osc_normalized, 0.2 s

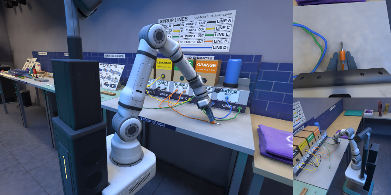R 484 -242 30, 9 -49 -87, -98 -19 1, 23. Base. Camera -331 -458 348, 72 64 -27, 67 -74 4

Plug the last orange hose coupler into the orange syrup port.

[-0.001, 0.004, -0.061, 0.000, 0.000, 0.000, 0.59, 0.000, 0.000, 0.000]
